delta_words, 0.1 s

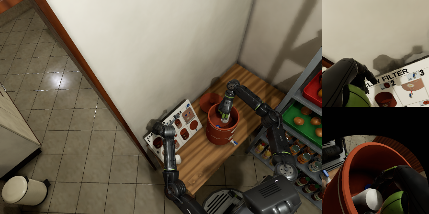R 264 1365 649, 0 100 -1, -43 -1 -90, 37, tips 14 21 124, 24 74 125, 6 72 125, -10 40 63, -21 39 56. L -151 1276 519, 12 99 7, 80 -6 -60, 30, tips 15 -16 124, 15 -77 125, 7 -44 74, -10 -40 66, -21 -39 59. Base. Camera 1645, -11 88 47, 99 13 0

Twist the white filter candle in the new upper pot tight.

R near 1 cw 3 close 15t503516497i499490499m500493499r500500499l500501499 L right 0 close 1t500500500i500500500m500500500r500499499l499500500 B500500500
